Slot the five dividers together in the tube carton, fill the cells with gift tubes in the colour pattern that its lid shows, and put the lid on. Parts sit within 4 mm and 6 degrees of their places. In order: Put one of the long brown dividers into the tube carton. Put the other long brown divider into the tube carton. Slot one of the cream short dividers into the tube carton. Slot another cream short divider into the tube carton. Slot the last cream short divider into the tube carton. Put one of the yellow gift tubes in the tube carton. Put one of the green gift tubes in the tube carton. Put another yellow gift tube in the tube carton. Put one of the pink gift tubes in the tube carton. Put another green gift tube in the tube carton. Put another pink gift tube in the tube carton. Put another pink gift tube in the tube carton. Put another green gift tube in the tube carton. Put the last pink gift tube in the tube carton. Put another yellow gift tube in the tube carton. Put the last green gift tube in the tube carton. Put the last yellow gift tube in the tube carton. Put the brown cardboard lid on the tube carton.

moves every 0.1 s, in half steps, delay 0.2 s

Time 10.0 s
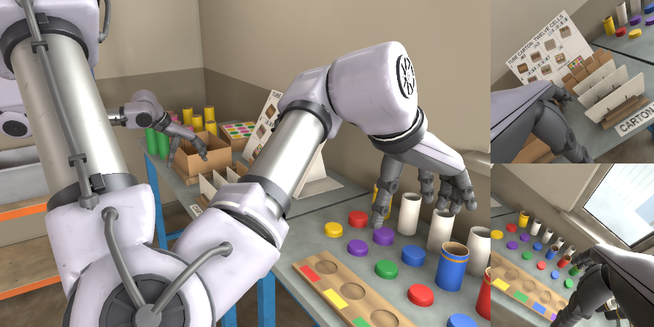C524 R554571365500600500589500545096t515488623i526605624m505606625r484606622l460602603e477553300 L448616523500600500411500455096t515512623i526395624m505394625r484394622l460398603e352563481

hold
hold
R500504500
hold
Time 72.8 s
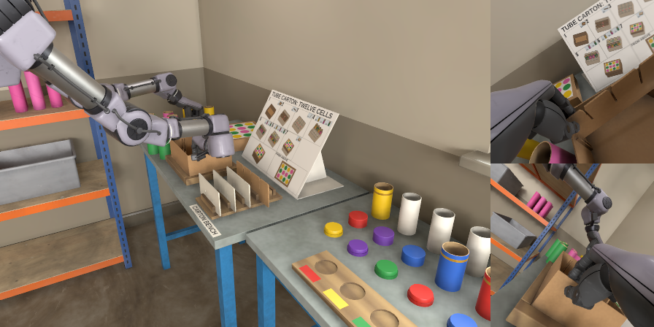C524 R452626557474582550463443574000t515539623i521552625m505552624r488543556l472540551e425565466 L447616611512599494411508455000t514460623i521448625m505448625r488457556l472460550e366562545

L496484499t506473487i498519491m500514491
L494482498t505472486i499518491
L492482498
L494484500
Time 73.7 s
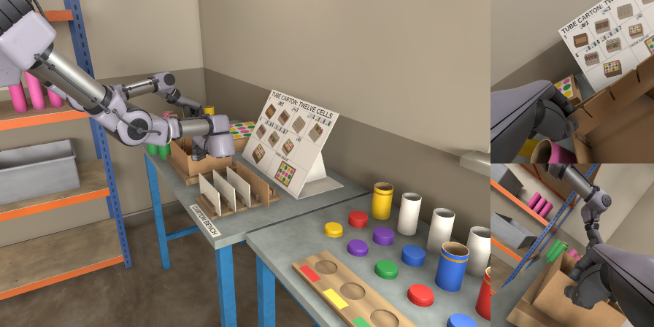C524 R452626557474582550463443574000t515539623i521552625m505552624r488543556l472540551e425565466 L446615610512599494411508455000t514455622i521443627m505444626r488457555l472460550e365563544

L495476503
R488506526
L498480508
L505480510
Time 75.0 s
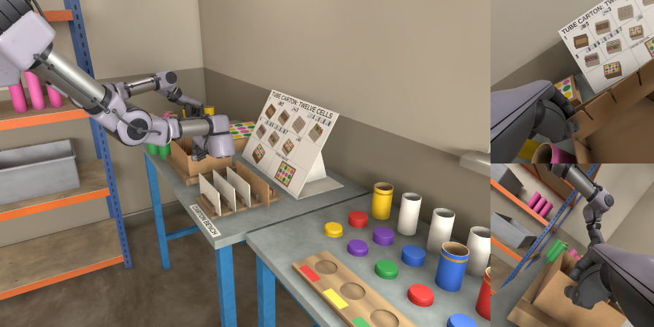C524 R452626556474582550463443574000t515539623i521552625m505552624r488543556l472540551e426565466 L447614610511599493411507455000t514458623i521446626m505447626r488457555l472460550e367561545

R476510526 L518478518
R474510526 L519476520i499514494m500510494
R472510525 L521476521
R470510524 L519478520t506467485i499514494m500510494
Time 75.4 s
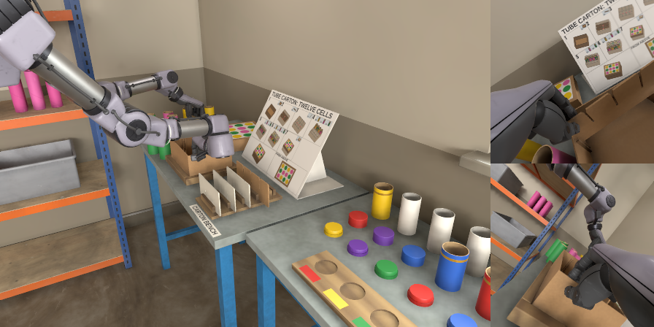C524 R452626556475583551463444574000t514539623i521552625m505552624r488543556l472540551e425565465 L448613610511599492411506455000t513462624i521450625m505450624r488457555l472460550e368560545

L517478520
hold
Lt506463483
Li499509495
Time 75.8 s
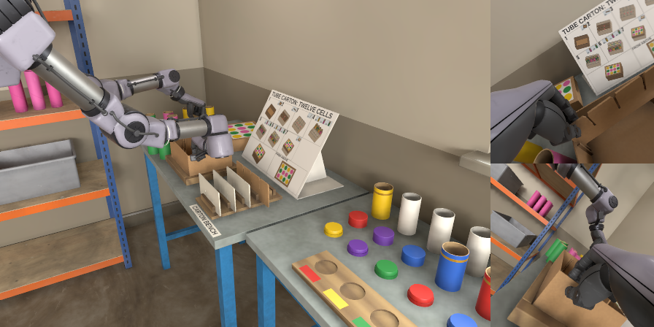C524 R452626556475583551463444574000t514539623i521552625m505552624r488543556l472540551e424566465 L449613611510599492411506455000t513468625i520455623m505455621r488457555l472460550e369559546

L509482517
R476510526 L502484513
R479510527 L491486508
R481510530 L484488504
R485510531 L479490502t506465484i499512493m500508494
R487510531 L477490500t506468486i499515492m500511493
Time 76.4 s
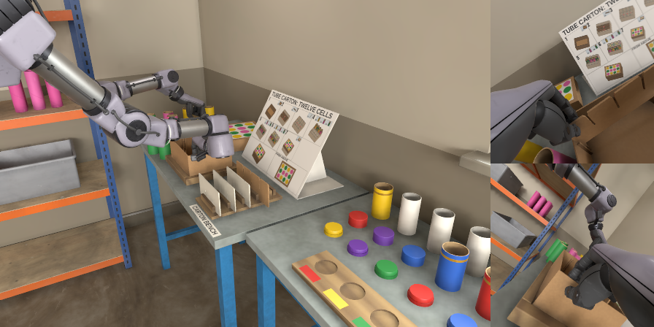C524 R452626556475583550463444574000t514539623i521552625m505552624r488543556l472540551e425565465 L448613611511599493411507455000t512465625i520453624m505453622r488457555l472460550e368560545

R486508533 L476492497t506472487i498519490m500515491
R488508534 L478492498t505476488m500518489
L478494498t505475487i498521491m500517491
R488508534 L480496498
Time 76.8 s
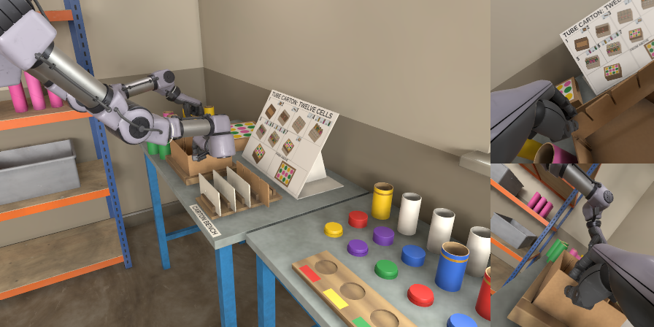C524 R453626556474583550463444574000t515539622i521552625m505552624r488543556l472540551e426564466 L446612609513599494411509455000t514456622i521444627m505444626r488457555l472460550e365564543

R494498513502500501500 L497498512500500500500
hold
R494500515 L495496511
Lt504477487i498522491m500518490
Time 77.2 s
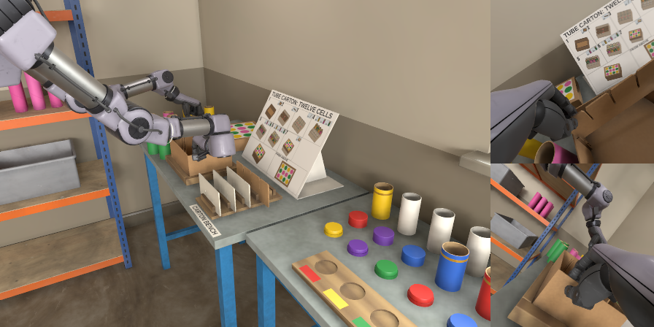C524 R452626556473583549462444574000t515540622i521553625m505552625r488543556l472540551e426564466 L446612610513599494411509455000t515454622i521442627m505443627r488457555l472460550e364564543

hold
L495494509501500502500
R493502517 L496494507
R491502518504502501500
R489502522 L496492505499500502500
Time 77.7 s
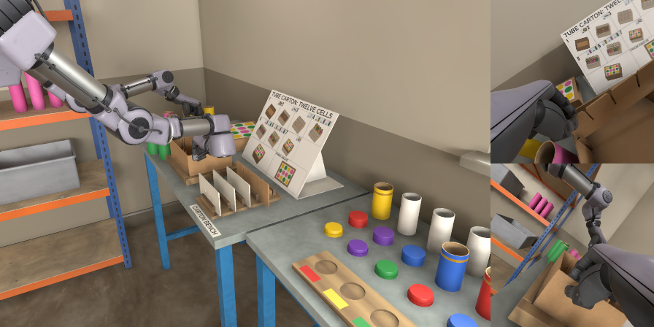C524 R452626556473583549462444574000t515540622i521553625m505552625r488543556l472540551e426564466 L445612610513599494411509455000t515454621i521442627m505443627r488457555l472460550e364564543

R489502522506502500500 L494492505499500504500
R487502523 L493492502
L489492501
R486504525504502501500 L490492499
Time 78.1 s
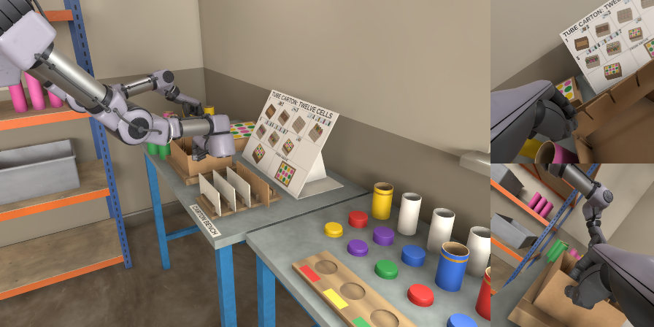C524 R452626556474583550462444574000t515540622i521553625m505552625r488543556l472540551e426565466 L445612610512599494411508455000t514454621i521442627m505443627r488457555l472460550e364564543

L488492499
R488504526 L488492499499502504500t505479489i498524490m500520489
L488492499
L490492497
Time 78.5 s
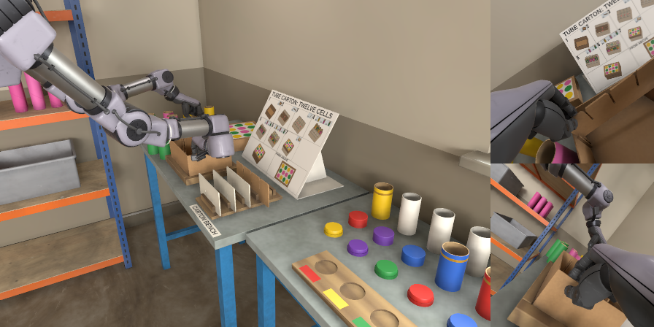C524 R452626556474583550463444574000t515540622i521553625m505552625r488543556l472540551e425565465 L445612609512599495411508455000t514453621i521441628m505441627r488457555l472460550e364565542

L488492497
hold
hold
L490494497498500501500
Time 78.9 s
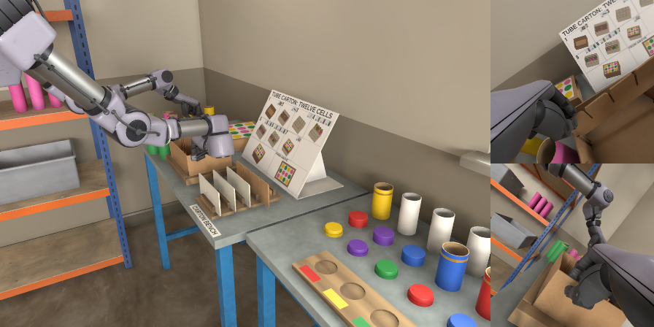C524 R452626556474583550462444574000t515540622i521553625m505552625r488543556l472540551e425565465 L444611609511599495411507456000t514452621i522440628m505440628r488457555l472460550e363565542

hold
hold
L488496497
L487498496
L485500495
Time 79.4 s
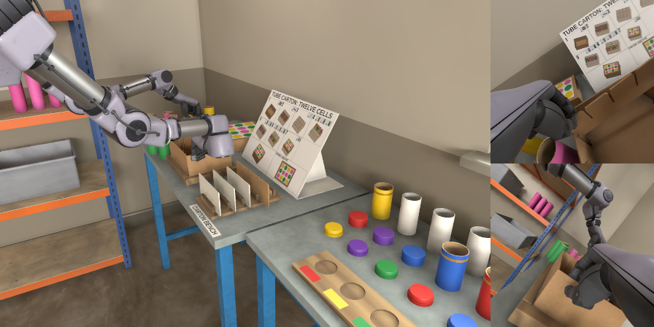C524 R452626556474583550462444574000t515540622i521553625m505552625r488543556l472540551e424566465 L444611609511599494411507455000t514452621i522440628m505440628r488457555l472460550e363565542

L483502495
L481502492
L479502492
L478502491t504482490m500524488
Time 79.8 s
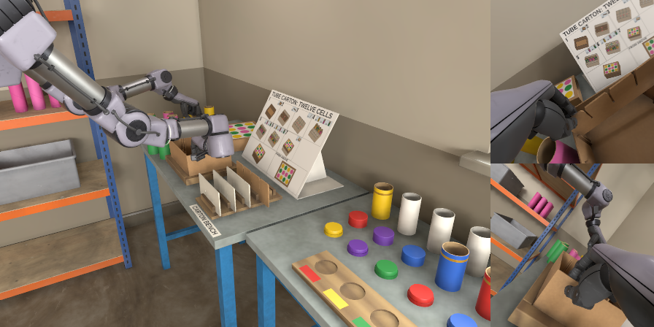C524 R452626556474583550462444573000t515540622i521553625m505552625r488543556l472540551e424566465 L443611609512599495411508455000t515451620i522439628m505439628r488457555l472460550e362566542

L478502491
L479504492
hold
hold
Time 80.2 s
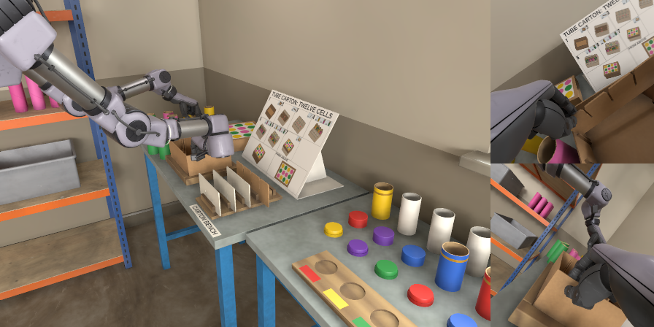C524 R451626556474583550462444573000t515540622i521553625m505552624r488543556l472540551e424566465 L443611609512599495411508455000t515448620i522436628m505437629r488457555l472460550e361567541

L478504491
L476504491
L474506490
L474506490m500527486
L472506490
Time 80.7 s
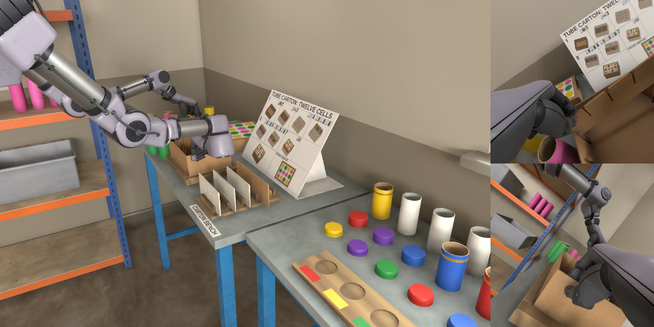C524 R451626556474583550462444573000t515540622i521553625m505552624r488543556l472540551e424566465 L442611608512599495411509455000t515447619i522435629m505435629r488457555l472460550e361567541

L472508490t503487492i497532488
L472508490
L472508490
L472508490
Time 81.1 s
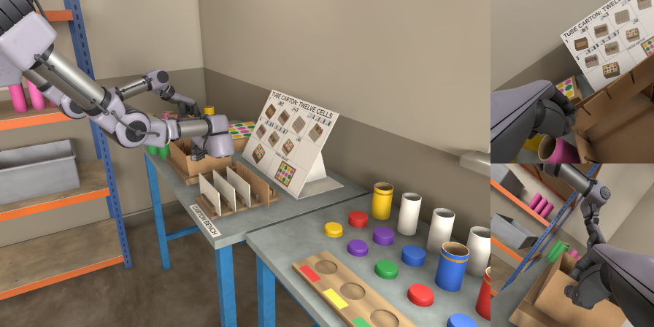C524 R451626556474583550462444573000t515540622i521553625m505552624r488543556l472540551e424566465 L441611608513599495411509455000t516445618i522433629m505433630r488457555l472460550e360568540

hold
L474510490
hold
L476510491t502491495
L485510495
L494510500
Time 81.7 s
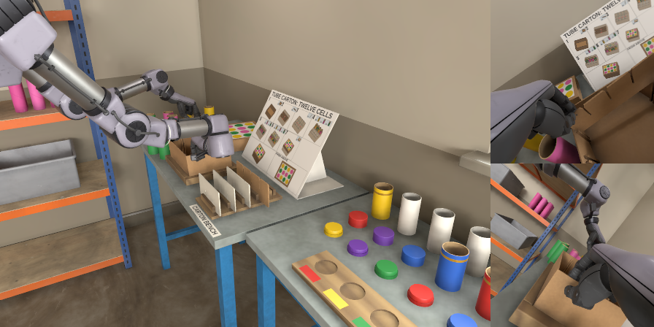C524 R451626556474583550462444573000t515540622i521553625m505552624r488543556l472540551e424566465 L441610608513599495411509455000t516443617i522431629m505431630r488457555l472460550e359569540

L503510505
L512508510t503489493
R490506526 L517506513t503486492i497530489m500527487
L520502516t502487493i498521493m500518492
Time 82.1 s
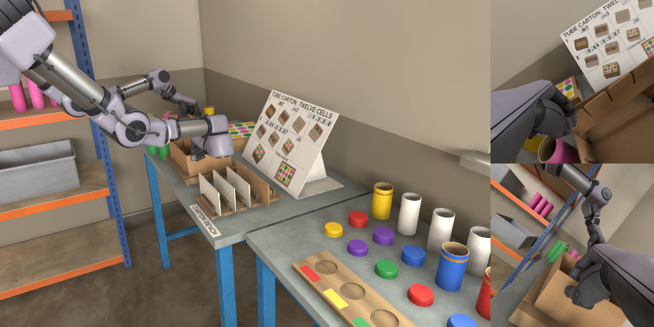C524 R451626556474583550462444573000t515539622i521553625m505552624r488543556l472540551e424566465 L442611608512599495411508455000t516447619i522436628m505436629r488457555l472460550e361567541

L518498516t501493497i500505499m500504498
R483502522 L514494515t500497499i500496501m500496501
R481502522 L509496513i501494501m500494501
R481504522 L507498512503500497500t501494497i501494500m500494501
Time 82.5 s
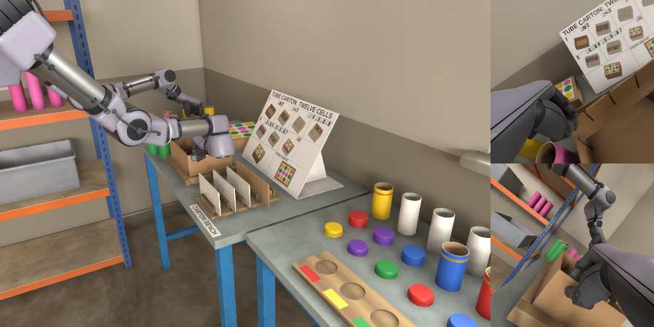C524 R452626557475583550463444574000t515539623i521552625m505552625r488543556l472540551e425565466 L446611610510599493411506455000t515455622i521441628m505442627r488457555l472460550e366563544

L502500509508500486500i500496500m500496500
L498502508514500473500t501492496i501493500m500496500
R480504519 L496502507516500467500t501497497i501491499m500497499r500501503l500501503
R480506519 L497500510515500469500t501502499i501493499m500501498r500501505l500501504
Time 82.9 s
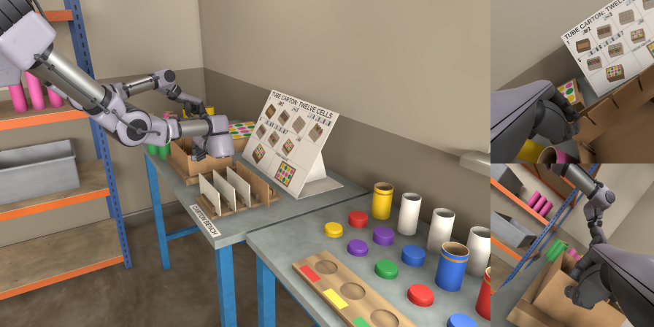C524 R452626557475583550463444574000t515539623i521552625m505552625r488543556l472540551e425565466 L447611611516599497411513456009t514460623i522438628m505435628r488457555l472460550e365563544

R478506519 L501500511514500475500t501505501i500497499m500503498r500501506l500501505
L501498511509500482500t501506501i500504498m500504498r500501506l500501505
R478506519 L505496512t500505501r500501505l500501504
R476506518 L511494514t500503501i500505498r500501504l500501503
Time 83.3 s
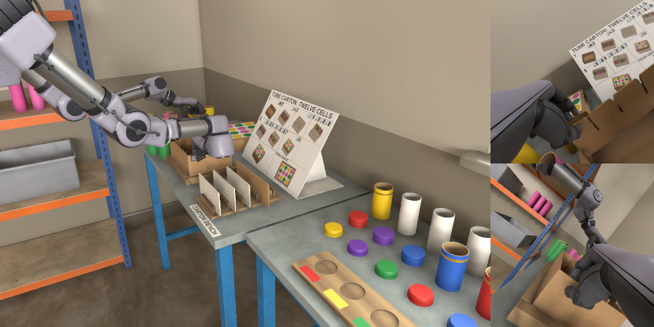C524 R452626557475583551463444574000t514539623i521552625m505552625r488543556l472540551e425566465 L448611611535594506416534458019t515467623i522432628m505435626r488459561l473461555e358570540

L512494516502500499500m500501500l500501502
L512492516t500497500
R474506517 L512494516t500492499l500500501
L512492516t499488499
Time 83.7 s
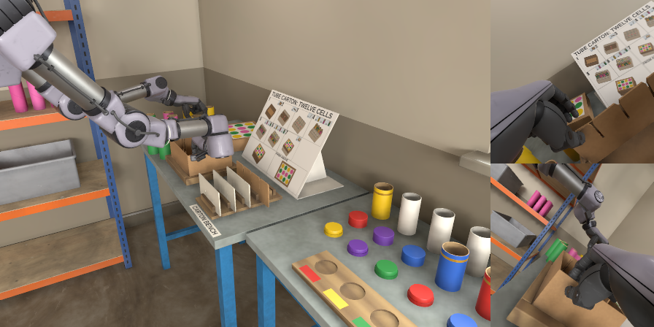C524 R452626557475583551463444574000t514539623i521552625m505552625r488543556l472540551e424566465 L450609613537593507417537458027t516479625i522437625m505437626r489460566l473463559e358569541

L508494515t499483498
Lt499478497
Lt499473496
Lt499471495
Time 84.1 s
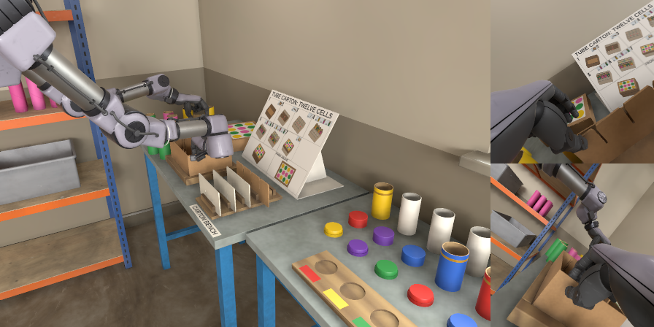C524 R452626557476583551463444574000t514539623i521552625m505552625r488543556l472540551e424566465 L452608614537593507417536458034t516487626i522438625m505438626r489460566l473462560e360567542

L501498511t499479497i500501500m500502500
R477506520 L492500506i500499500m500499500
R479506521 L481504501501502498500t499478497
L475510501491502503500t499476496
R481504522 L476510505482500511500t500480496i500499500
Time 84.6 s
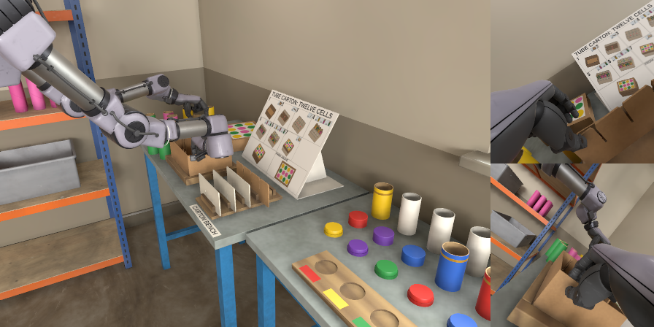C524 R452626557475583551463444574000t514539623i521552625m505552625r488543556l472540551e424566465 L451609613536593507417536458030t515483626i522438625m505438626r489460566l473462560e360568541

L482516511477500516500t500485496
L487524515474500517500
L491530516474500517500t500494498
L494534513477500514500t500497499
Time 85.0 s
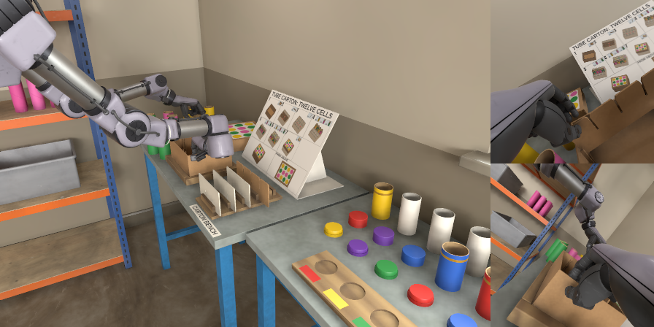C524 R452626557475583550463444574000t514539623i521552625m505552625r488543556l472540551e424566465 L447612611531595496414526455012t515464623i522436625m505437626r489460566l473462560e359567543

L495532509487500509500t500499500
L497530503494500505500t500501501
L498522499t500503501
R479504523 L501514498t500504501
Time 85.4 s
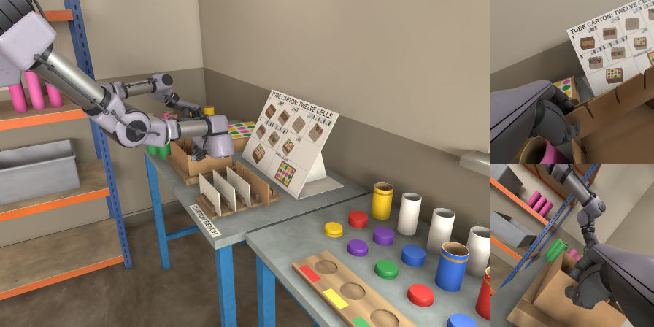C524 R452626557475583550463444574000t514539623i521552625m505552625r488543556l472540551e424566465 L446619612522596481413511452010t515462622i522436625m505437626r489460566l473462560e364560550

L501506498t500505501
L501502496t500505501
R478504525 L499498498t500504501
R478502525 L499498498
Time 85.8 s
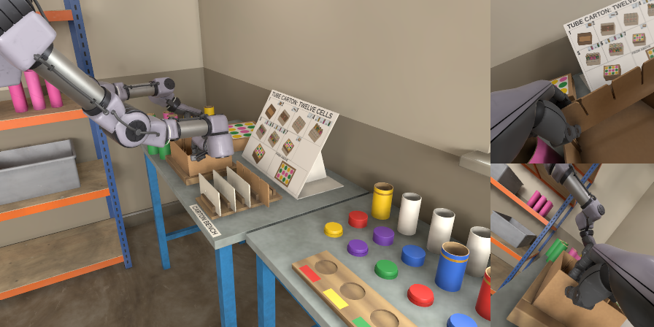C524 R452626557475583550463444574000t514539623i521552625m505552625r488543556l472540551e424566465 L447622610521596480413510452014t515466624i522436625m505437626r489460566l473462560e365559550

L501498498
R478504525505500504500
hold
hold
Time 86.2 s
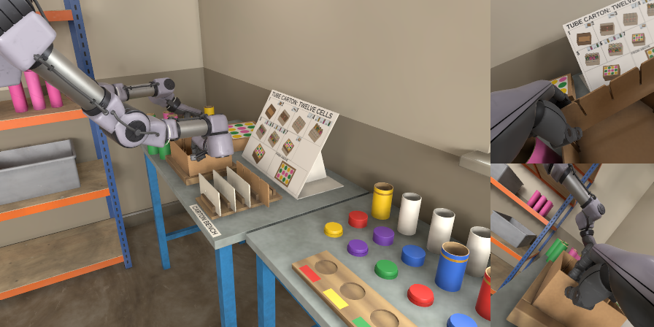C524 R452626557475583550463444574000t514538623i521552624m505551624r488543556l472540551e424566465 L447622610521596481413510452018t515469624i522436625m505437626r489460566l473462560e365560549

R477502529 L501500498t500498500i500502500m500502500
R474502530 Lt500494500i500505500m500506500
R474502532 L501500496i500505500
R473502534 Lt500495500i499506500m500506500
Lt500495500i499506500m500506500
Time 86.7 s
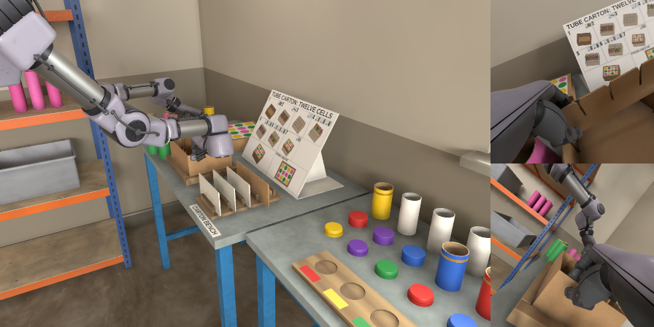C524 R452626557475583550463444574000t514538623i521551624m505551624r488543556l472540551e424566465 L447622609521596480413510452014t515468625i522438626m505439626r489460566l473462560e365560549

L503498497t500495500i499506500m500506500
R474502532 Lt500495500i499506500m500505500
Lt501494498i500503499m500504498
Lt502482492i499509495m500509494r500500498l500500498
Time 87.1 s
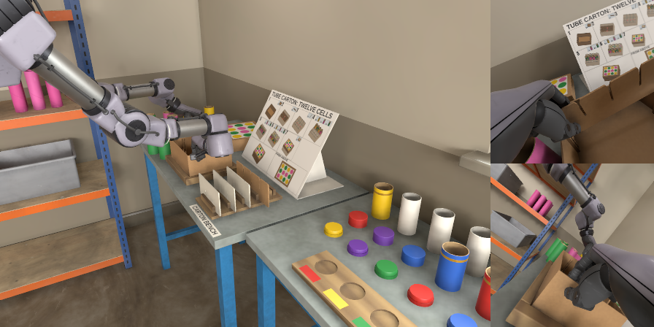C524 R452626557475583550463444574000t514537623i521550624m505550624r488543556l472540551e424565466 L447622609521596480413510452001t515462625i521445626m505446626r489459566l473462560e365560549

Lt504471486i499514493m500514491r500500497
Lt504469484i499515493m500515491l500500497
Li499516493m500516491r500500497
L503492497t505470485l500500498
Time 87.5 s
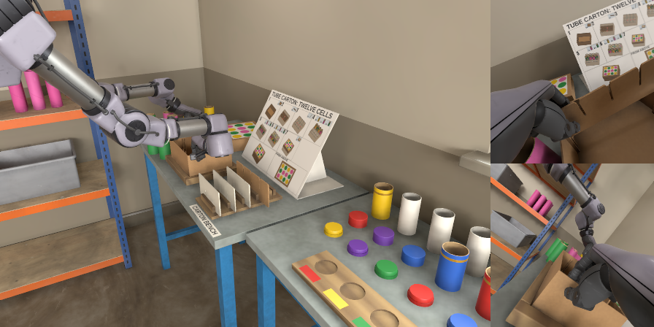C524 R452626557475583550463444574000t514537623i521550624m505550624r488543556l472540551e424566466 L447622609521596480413509452000t514459624i521447625m505447625r489458564l473462557e365560549

L505488497r500500497l500500498
L504486499r500500497l500500498
L506482500
L508478500r500500497l500499498
L510476501
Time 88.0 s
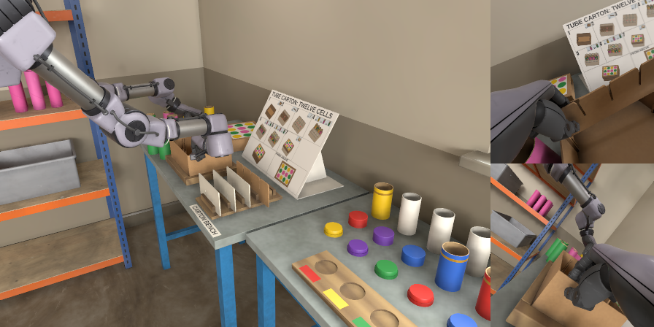C524 R452626557475583550463444574000t514537623i521550624m505550624r488543556l472540551e424566466 L447622609521596479413509452000t514459624i521447625m505447625r488457562l473462555e365560549

L510474501
L512472501r500499497l500499498
L513472504
L513472504
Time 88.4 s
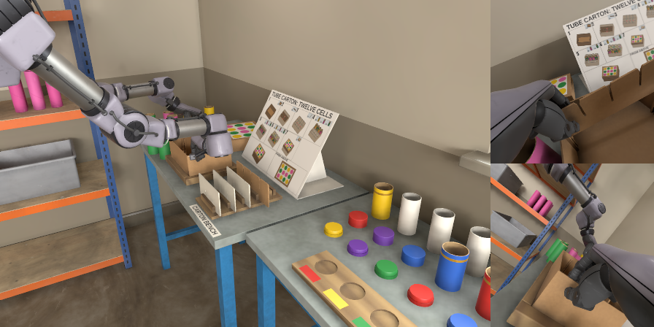C524 R451626557475583550463444574000t514537623i521550624m505550624r488543556l472540551e424566465 L447621609521596479413508452000t514459624i521447625m505447626r488457560l473461553e365560549

hold
hold
hold
L515472506
